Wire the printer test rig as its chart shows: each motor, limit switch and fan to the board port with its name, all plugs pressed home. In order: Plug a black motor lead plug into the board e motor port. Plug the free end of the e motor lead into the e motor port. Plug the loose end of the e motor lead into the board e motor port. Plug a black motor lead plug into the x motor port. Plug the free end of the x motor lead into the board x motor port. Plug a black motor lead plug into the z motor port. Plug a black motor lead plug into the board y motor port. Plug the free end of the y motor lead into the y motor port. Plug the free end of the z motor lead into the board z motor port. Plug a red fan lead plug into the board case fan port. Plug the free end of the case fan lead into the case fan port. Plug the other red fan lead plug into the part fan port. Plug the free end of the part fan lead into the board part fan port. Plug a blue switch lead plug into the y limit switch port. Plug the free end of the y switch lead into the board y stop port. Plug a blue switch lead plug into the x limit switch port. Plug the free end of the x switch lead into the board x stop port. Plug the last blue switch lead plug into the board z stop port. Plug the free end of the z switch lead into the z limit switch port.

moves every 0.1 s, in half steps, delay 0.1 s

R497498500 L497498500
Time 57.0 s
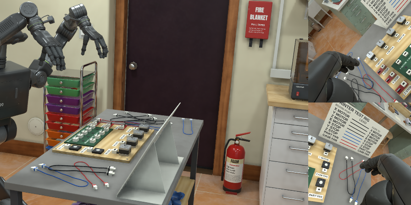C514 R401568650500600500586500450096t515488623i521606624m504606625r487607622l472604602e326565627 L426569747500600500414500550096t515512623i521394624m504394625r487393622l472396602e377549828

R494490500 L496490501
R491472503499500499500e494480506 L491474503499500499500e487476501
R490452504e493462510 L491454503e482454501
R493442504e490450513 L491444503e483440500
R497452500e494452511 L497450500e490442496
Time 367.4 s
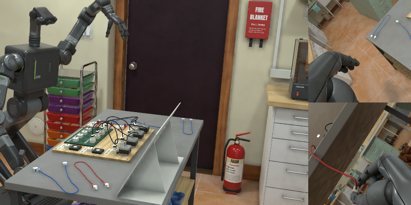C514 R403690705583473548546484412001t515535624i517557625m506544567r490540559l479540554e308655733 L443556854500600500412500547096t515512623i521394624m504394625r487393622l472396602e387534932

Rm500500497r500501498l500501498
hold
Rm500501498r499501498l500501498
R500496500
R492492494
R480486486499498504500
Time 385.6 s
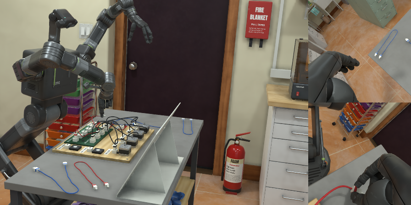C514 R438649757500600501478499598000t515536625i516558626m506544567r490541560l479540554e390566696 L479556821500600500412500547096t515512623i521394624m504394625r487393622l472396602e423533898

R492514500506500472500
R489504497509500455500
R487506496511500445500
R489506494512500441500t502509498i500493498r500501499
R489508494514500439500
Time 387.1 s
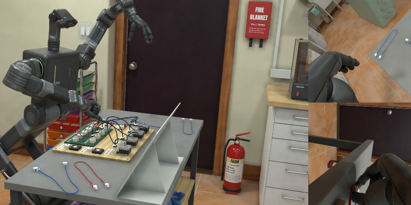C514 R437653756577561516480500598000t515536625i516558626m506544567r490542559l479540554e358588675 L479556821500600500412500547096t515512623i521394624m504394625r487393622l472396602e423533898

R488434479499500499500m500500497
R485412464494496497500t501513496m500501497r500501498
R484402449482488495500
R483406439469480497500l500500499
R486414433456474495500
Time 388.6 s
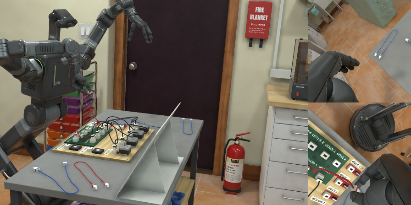C514 R426606715576565504436574519000t516536625i516558626m506545563r490543556l478541551e338561680 L479556820500600500412500547096t515512623i521394624m504394625r487393622l472396602e423533898

R495468429431454503500e494478511
R497470428431454506500e489484508
R498470426432454507500e489502500
R501472424435454507500e485522490
R503476419435454507500
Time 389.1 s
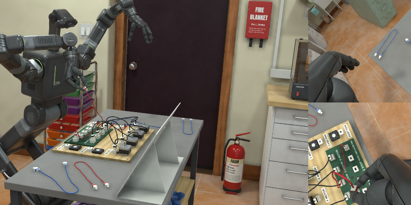C514 R425599697574567496440563452000t516536625i516558626m506545563r490543556l478541551e336558682 L479556821500600500412500547096t515512623i521394624m504394625r487393622l472396602e423534898

R506480414436456509500t499513496r499500499
R508482411438456510500
R514486405443458510500e469550485
R521490399450464509500
R527498390462474506500
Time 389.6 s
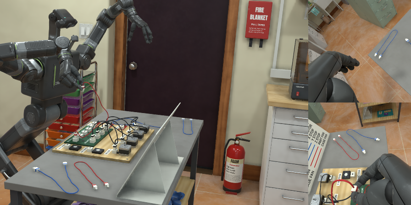C514 R426594675572569489465522409000t514536625i516558627m506545563r490543556l478541551e328567679 L479556820500600500412500547096t515512623i521394624m504394625r487393622l472396602e423533898

R533508390476484504500
R540524392487492501500t502513496
R545538400
R549556413
R548574426
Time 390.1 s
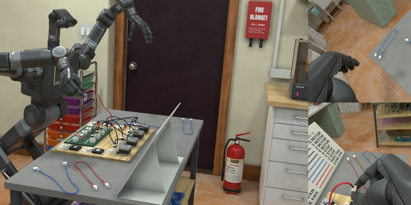C514 R435597648571569486477503403000t514536625i516558627m506545563r489543556l478541551e328574677 L479556820500600500412500547096t515512623i521394624m504394625r487393622l472396602e423533898

R539594454
R524610479
R508616509
R495612527
R487602532
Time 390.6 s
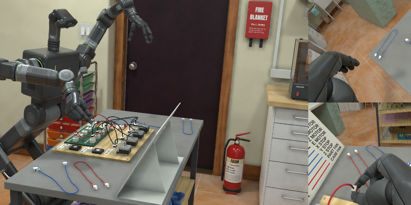C514 R443621638571569485477503403000t514536625i516558627m506545563r489543556l478541551e336579674 L479556820500600500412500547096t515512623i521394624m504394625r487393622l472396602e423533898

R485586531
R488562520t503513496
R494538511
R497516506
R499504504
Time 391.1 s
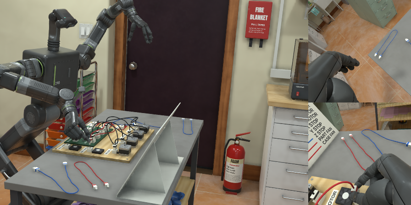C514 R440641643571568485477503403000t515536625i516558627m506545563r489543556l478541551e337586673 L479556820500600500412500547096t515512623i521394624m504394625r487393622l472396602e423533898

hold
hold
R500504500496502493500
R500508500493506487500
R499512501
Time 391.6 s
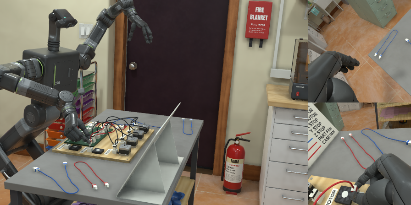C514 R440642644573566483476502403000t515536625i516558627m506545563r489543556l478541551e337587673 L479556820500600500412500547096t515512623i521394624m504394625r487393622l472396602e423533898

R499508501497502494500
R499508501499500499500
R499508501
hold
hold
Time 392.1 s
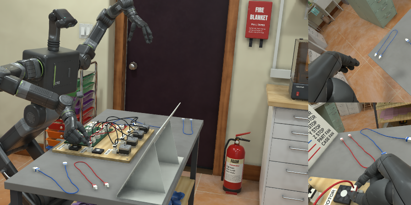C514 R440644644575563481475501403000t516536625i516558626m506545563r489543556l478541551e337588673 L479556820500600500412500547096t515512623i521394624m504394625r487393622l472396602e423533898

hold
R499504501496506501500t501518493i503482493
R499508504490510501500t502521492i504479492
R499510504i504478492
R500514503t501521492i503478491
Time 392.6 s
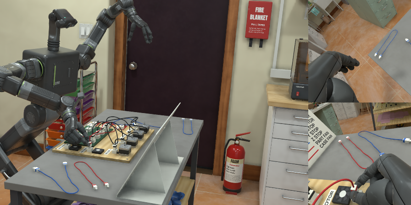C514 R439645644574562475471497404000t517537625i518558627m506545563r489543556l478541551e339589673 L479556820500600500412500547096t515512623i521394624m504394625r487393622l472396602e423533898

R499516499
R500516497
R500514497i493479491
hold
R501510496t500522491i493479490
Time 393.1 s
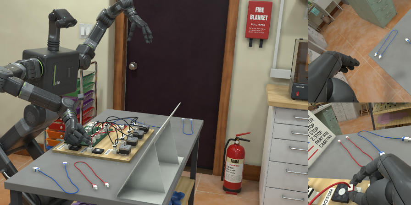C514 R439646644575562475471496404000t518536625i524556627m506545563r489543556l478541551e340590673 L478556821500600500412500547096t515512623i521394624m504394625r487393622l472396602e423533898

R499510496
R500506497t503521492i499478491
R500502497e503494500
Re503492500
Ri502479491
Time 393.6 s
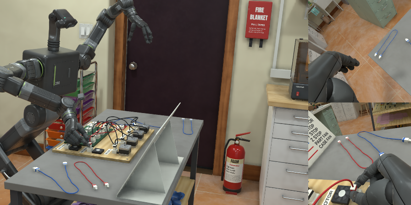C514 R439646644574562475470496405000t517537625i517557627m506545563r489543556l478541551e340589673 L479556820500600500412500547096t515512623i521394624m504394625r487393622l472396602e423533898

R500504503
hold
hold
R500506503491498503500
R499508504484496504500e518484502
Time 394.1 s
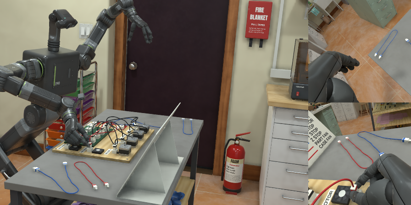C514 R439646644574562474470496405000t517537625i516557626m506545563r489543556l478541551e340588673 L479556820500600500412500547096t515512623i521394624m504394625r487393622l472396602e423534898

R499512504487496504500e525470503
R500514503e523472503
R499518501e523482503
R499520501t500521492e520486503
Re513490502
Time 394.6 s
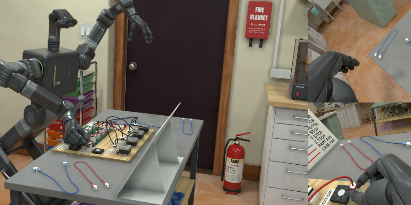C514 R439647644574561471472488405000t520537625i516558626m506545563r489543556l478541551e344584674 L479556821500600500412500547096t515512623i521394624m504394625r487393622l472396602e423534898

hold
R499510499
R500504500t498520492e497504500
R500500500e493510498
R500498500e493512498
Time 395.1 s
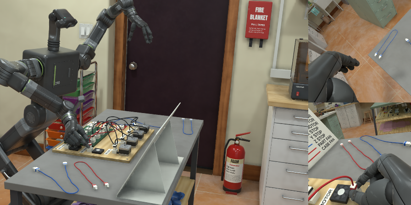C514 R439647644574561471473488405000t519538624i516558627m506545563r489543556l478541551e345582674 L479556821500600500412500547096t515512623i521394624m504394625r487393622l472396602e423533898

hold
Rt498520492i504477491
hold
hold
R497498500t499510497i502488496
Rt501500500i500499500e490508498
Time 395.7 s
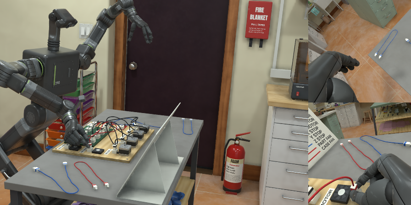C514 R439647644574561471473488405000t518538624i516558627m506545563r489543556l478541551e344584674 L479556820500600500412500547096t515512623i521394624m504394625r487393622l472396602e423533899

R497498500t500499500i500501500
R496494501t500499500i500502500e487514498
R487478507t500499499i500502499e470512498
R476460515t500498499i500503499e452514499
R457428528t499492500i499508499m500498503r500499504l500499503e428518503
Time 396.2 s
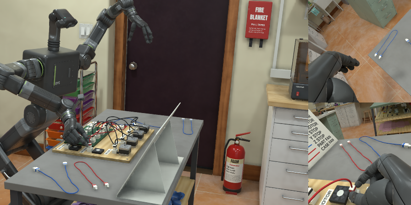C514 R437645645573562471473489405003t518535625i516560626m506545563r489543556l478541551e341586673 L479556820500600500412500547096t515512623i521394624m504394625r487393622l472396602e423533898

R443402536t497493500i499506499m500499504
R437386539499498501500m500499508r500498507l501498506
R441384537494494506500l501500504
R456396532484482521500i500499500r500500504l501500502
R476416526473468535500t499500500m500500502r500500502l500500502
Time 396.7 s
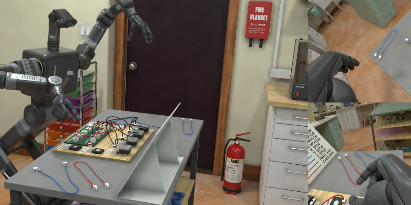C514 R423620653572563472475485404012t516528624i515567625m506543571r490541563l478540556e320589676 L479556820500600500412500547096t515512623i521394624m504394625r487393622l472396602e423533898

R501434516467456546500m500500502r500500502
R522452509467452549500m500500502
R544454502468448548500m500500502r500500502l501500501
R559452501471446545500m500500502l501500501
R571446501477446542500e551446495
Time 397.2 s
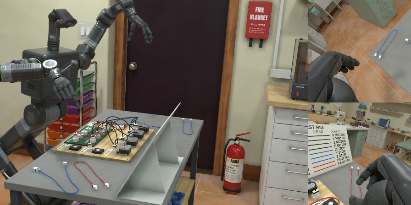C514 R426606656553581477524460412012t515528624i515566625m507543573r490541565l478539558e316587677 L479556820500600500412500547096t515512623i521394624m504394625r487393622l472396602e423533899

R575444503480448539500l500500501
R562450504485460528500r500499500
R544466502491472520500
R523480500496484510500
hold
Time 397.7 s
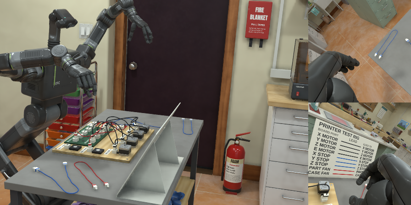C514 R441595656537591482563461433012t515528624i515566625m507543574r490540566l478539559e328575676 L479556820500600500412500547096t515512623i521394624m504394625r487393622l472396602e423533898

hold
hold
hold
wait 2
R501500501
hold
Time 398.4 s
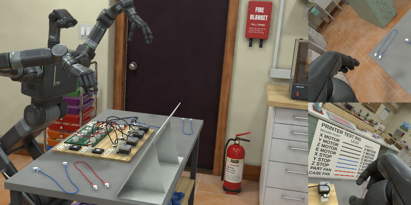C514 R441595656537591482564461434012t515528624i515566625m507543574r490540566l478539559e329575676 L479556820500600500412500547096t515512623i521394624m504394625r487393622l472396602e423533898

R501500501
hold
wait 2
B500498500
B500491500
B500480500
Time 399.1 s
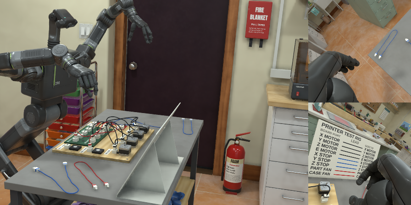C514 R441595656537591482564461434012t515528624i515566625m507543574r490540566l478539559e329575676 L479556820500600500412500547096t515512623i521394624m504394625r487393622l472396602e423533898

B500469500
B500460500
B500452500
B500445501
B501441501
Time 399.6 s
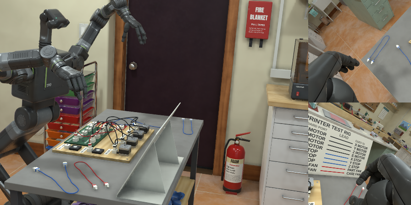C514 R432596639537591482564461434012t515528624i515566625m507543574r490540566l478539559e321575661 L469556803500600500412500547096t515512623i521394624m504394625r487393622l472396602e415533883

B501437500
B500436500
B500436500
B500439500
B500444500
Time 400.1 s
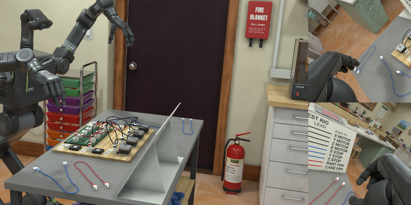C514 R417596610537591483564461434012t515528624i515566625m507543574r490540566l478539559e307575632 L454556774500600500411500547096t515512623i521394624m504394625r487393622l472396602e400533855

B500450501
B500457501
B500466500
B500477500
B501487500
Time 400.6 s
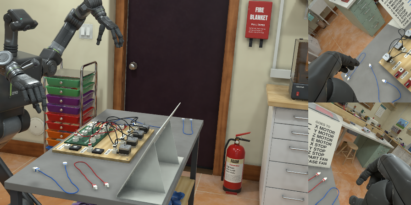C514 R406596589537591483564461434012t515528624i515566625m507543574r490540566l478539559e295574611 L444556753500600500411500546096t515512623i521394624m504394625r487393622l472396602e389534833

hold
hold
hold
hold
hold
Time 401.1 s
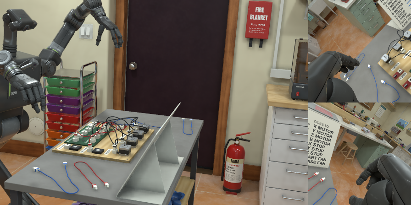C514 R407595589537591482564461434012t515528624i515566625m507543574r490540566l478539559e294574608 L444556753500600500411500546096t515512623i521394624m504394625r487393622l472396602e387534830

hold
hold
hold
hold
R491502522t500502500i500498500
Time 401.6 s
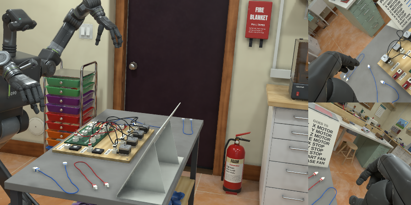C514 R406596588537591483564461434012t515528624i515566625m507543574r490540566l478539559e294575608 L443556752500600500411500546096t515512623i521394624m504394625r487393622l472396602e387533830

R482508545500502500500t501507499i501494499m500500498r500501498l501500498
R486514569503510497500t500500501i500499500m500501500r500501500l501500500
R497520581507524496500t500498500
R513518562513544490500r500500501
R524512533517562486500e583454508
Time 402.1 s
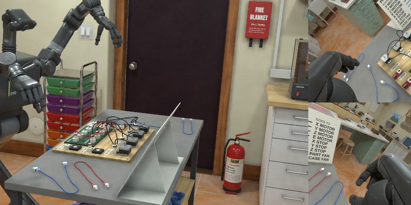C514 R404599602537591481555462426010t515529625i515564625m507544574r490541566l479539559e295574608 L443556752500600500411500546096t515512623i521394624m504394625r487393622l472396602e387533830

R529510513522572482500e597452514
R530510505522574482500
R530510499522574479500
R530510496522574479500
R531510495523572478500
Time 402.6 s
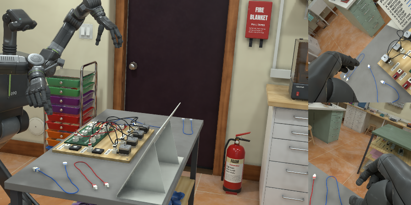C514 R411602604539588474495474404012t515528624i515565625m507544574r490540566l479539559e318565611 L443556752500600500411500546096t515512623i521394624m504394625r487393622l472396602e387533830

R530510493522572476500
R530512491520572475500e581492535
R530512491520570475500e573478544
R528510489520570472500e566480545
R528510489522570471500e563498539
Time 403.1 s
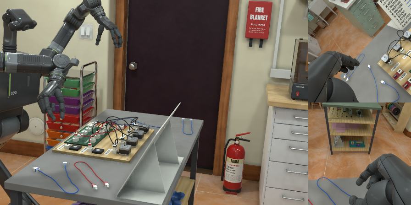C514 R419605601539586466435499424012t515528624i515565625m507544574r490540566l479539559e340563619 L443556752500600500411500546096t515512623i521394624m504394625r487393622l472396602e387533830

R529512486523568469500e559508535
R529512486522566468500e550512532
R527514485520568466500
R526516483522566465500
R527518482523566464500
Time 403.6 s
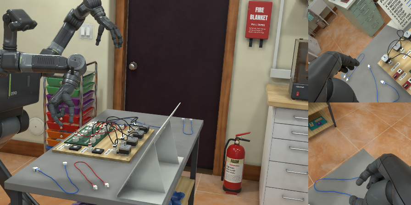C514 R427609597539582458408532476012t515528624i515565625m507544574r490540566l479539559e354565628 L443556752500600500411500546096t515512623i521394624m504394625r487393622l472396602e387533830

R524518482520564464500
R526518483520564464500
R524518482520564461500
R526520481522564459500
R524522479520562458500
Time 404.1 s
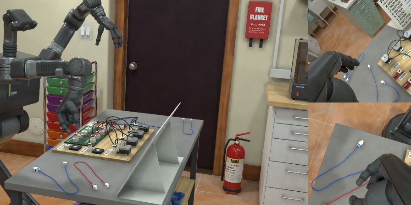C514 R434614593539578451427559535012t515528624i515565625m507544574r490540566l479539559e364573634 L443556752500600500411500546096t515512623i521394624m504394625r487393622l472396602e387533830

R526524481522560457500
R523522481521560455500
R522524479521560455500
R523524478522560454500
R523526478522556454500
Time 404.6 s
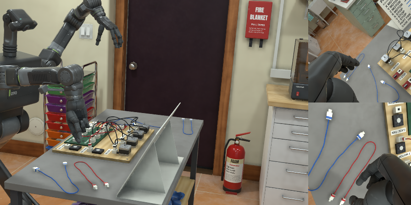C514 R441621587539573443482566573012t515528624i515565625m507544574r490540566l479539559e363578630 L443556752500600500411500546096t515512623i521394624m504394625r487393622l472396602e387533830

R523528478522556451500
R522530479521556449500
R522530479521554449500
R522532479521552449500
R522534479521552447500
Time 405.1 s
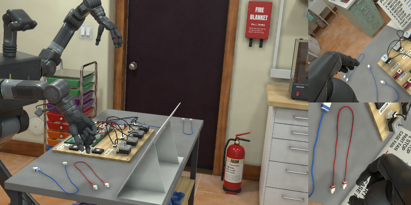C514 R447628581538568437546545577012t515528624i515565625m507544574r490540566l479539559e350586618 L443556752500600500411500546096t515512623i521394624m504394625r487393622l472396602e387533830

R522538479521554447500
R522540479519550448500
R522546479515540455500
R520548481510528465500
R516542488505514482500
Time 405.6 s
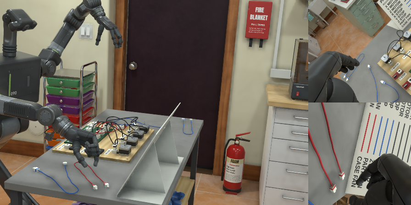C514 R453639575538563432585506552012t515528624i515565625m507544574r490540566l479539559e341595612 L443556752500600500411500546096t515512623i521394624m504394625r487393622l472396602e387533830

R510532493
R504516499499500499500
R499506501
hold
R497498500
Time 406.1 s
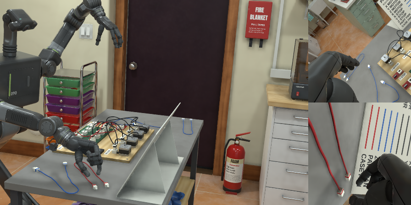C514 R455645573538562431587500549012t515528624i515565625m507544574r490540566l479539559e343599614 L443556752500600500411500546096t515512623i521394624m504394625r487393622l472396602e387533830

hold
hold
R503508494
R507520485
R510532479
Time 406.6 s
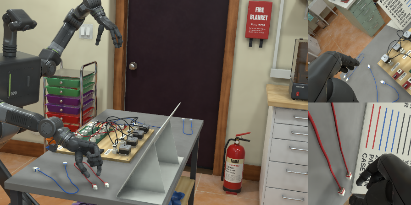C514 R456646572538562431587501549012t515528624i515565625m507544574r490540566l479539559e344600614 L443556752500600500411500546096t515512623i521394624m504394625r487393622l472396602e387533830

R509534478
R506530486
R502520493
R499508499
hold
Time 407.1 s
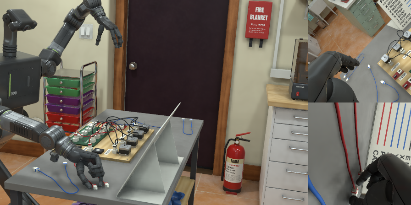C514 R458654568538562431587500549012t515528624i515565625m507544574r490540566l479539559e349607618 L443556752500600500411500546096t515512623i521394624m504394625r487393622l472396602e387533830

hold
Rt500503500i500497500
Rt501505500i501495500
hold
Rt501504500i501494500
R497502500500500500500t500504500i501494500
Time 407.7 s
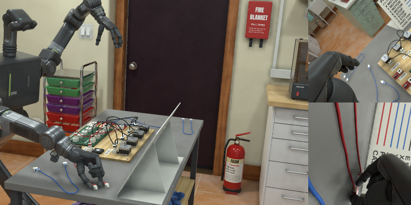C514 R458654568538561431587500549007t515532624i515563626m507544574r490540566l479539559e349608618 L443556752500600500411500546096t515512623i521394624m504394625r487393622l472396602e387533830

Rt500504500i501493499
R497500500t500504500i501492499
R496490499t500504500i501492499
R494478500t500502499i501495498
R497452500t501507497i501492497m500499498r500500498l500500499
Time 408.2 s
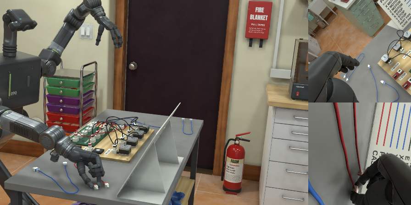C514 R458653568538562431587500549002t515534625i516558627m507544574r490540566l479539559e349607618 L444556752500600500411500546096t515512623i521394624m504394625r487393622l472396602e387533830

R499436501i501495498m500500497r500500497l500500497
R497438500t501506499i501496499
R497454503m500500497r500500497
R499474501t501504499m500500497r500500497l500501498
R499488501m500500497r500501498
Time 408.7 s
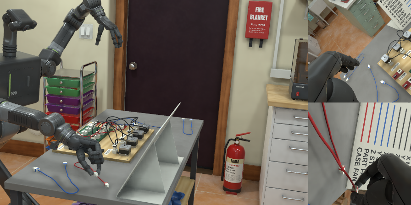C514 R457641568538561431587500549001t515535625i516558626m507544570r490540563l479540556e347601616 L443556752500600500411500546096t515512623i521394624m504394625r487393622l472396602e387533830

hold
hold
hold
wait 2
R496496501
hold
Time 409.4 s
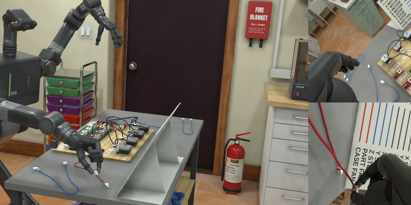C514 R457640568538562431587500549001t516535624i516558626m507544568r490541561l479541555e347600616 L443556752500600500411500546096t515512623i521394624m504394625r487393622l472396602e387533830

hold
R499496501
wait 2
R496486504497492508500
R489472511494480517500
R475448529488468528500i500495498r500500499
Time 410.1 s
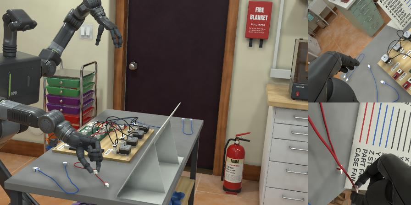C514 R457639569539562432585504552001t516535624i516558626m507544568r490541561l479541555e347599616 L443556752500600500411500546096t515512623i521394624m504394625r487393622l472396602e387533830

R462434547484458535500
R454424561481454538500t500506498i500494498m500500499l500500499
R448428570482452539500t500507498i501494498r500501499
R446430574482452539500t500508498i501493498m500500498r500501498l500500498
R445436576481454538500t501508498i501491498m500500497r500501498
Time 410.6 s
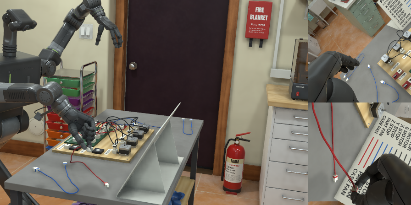C514 R447623582544565438555535576001t515535624i516558626m507544567r490541560l478541554e342589613 L443556752500600500411500546096t515512623i521394624m504394625r487393622l472396602e387533830

R444440577480454536500t501509497i501490497r500501497l500501498
R444444580480452536500i502489497m500500497l500501498
R445450581481450535500t501510497m500501498
R445456584480450536500r500501499
R446462585478450535500
